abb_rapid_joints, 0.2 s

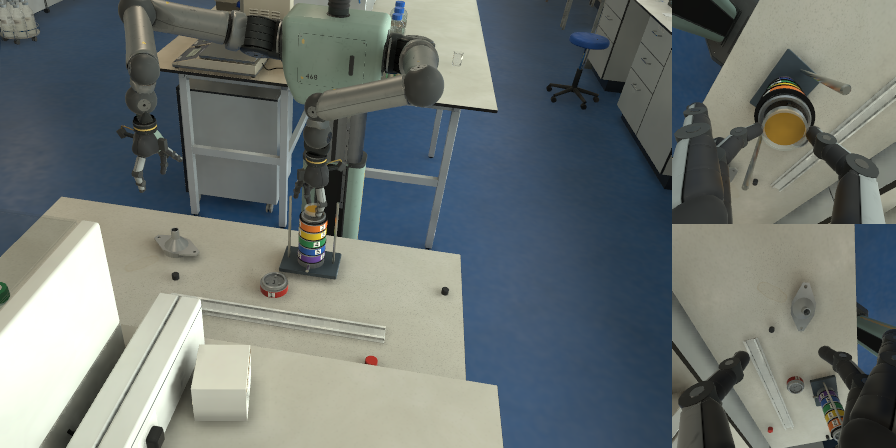R joints 124 63 -133 103 -77 13 -44, 482 -427 308, -2 0 -100, -98 18 2, 80, tips 0 -50 145, 23 103 129, 0 48 147, -23 103 129. L joints 100 11 -112 117 -68 -1 51, 380 11 225, 0 0 -100, 81 58 0, 49, tips 0 35 145, 23 -89 140, 0 -31 147, -23 -78 145. Torso joints 883. Base. Camera 1762 244 1162, -81 -10 -58, -17 98 7
T_ROB_R: MoveAbsJ [124.5,63.1,-132.6,103.4,-76.8,12.5,-43.8], vmax, fine, tool0;
T_ROB_R: g_MoveTo 80.2;
T_ROB_R: Set_thumb [0.0,-49.9,145.0];
T_ROB_R: Set_index [23.0,102.7,128.9];
T_ROB_R: Set_middle [0.0,48.0,146.8];
T_ROB_R: Set_ring [-23.0,102.6,129.2];
T_ROB_L: MoveAbsJ [99.7,10.5,-112.2,117.4,-67.5,-0.8,50.5], vmax, fine, tool0;
T_ROB_L: g_MoveTo 48.5;
T_ROB_L: Set_thumb [0.0,34.8,144.9];
T_ROB_L: Set_index [23.0,-89.1,140.0];
T_ROB_L: Set_middle [0.0,-31.4,146.5];
T_ROB_L: Set_ring [-23.0,-77.7,145.5];
Set_torso [882.7];
Set_base [0.0,0.0,0.0];

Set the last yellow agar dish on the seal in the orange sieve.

T_ROB_R: g_MoveTo 80.4;
T_ROB_R: Set_thumb [0.0,-49.6,144.9];
T_ROB_R: Set_index [23.0,102.6,129.3];
T_ROB_R: Set_middle [0.0,47.9,146.7];
T_ROB_R: Set_ring [-23.0,102.2,129.1];
T_ROB_L: MoveAbsJ [98.7,10.3,-113.0,117.0,-67.1,-2.0,50.1], vmax, fine, tool0;
T_ROB_L: g_MoveTo 34.0;
T_ROB_L: Set_thumb [0.0,23.2,142.9];
T_ROB_L: Set_index [23.0,-89.3,140.0];
T_ROB_L: Set_middle [0.0,-14.1,142.2];
T_ROB_L: Set_ring [-23.0,-77.6,145.5];
Set_base [0.1,0.0,0.0];
